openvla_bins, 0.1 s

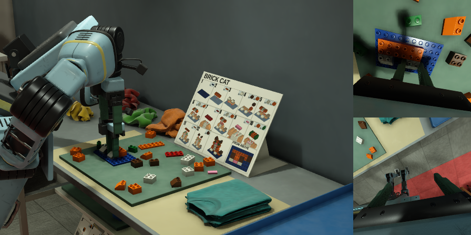R -166 10 1487, 2 95 31, 38 28 -88, 110. L -228 124 2106, 2 95 31, 55 25 -80, 31. Base. Camera 1613, -1 -95 -31

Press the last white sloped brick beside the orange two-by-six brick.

128 128 128 128 128 128 255 128 126 127 129 128 127 103 128 128 128
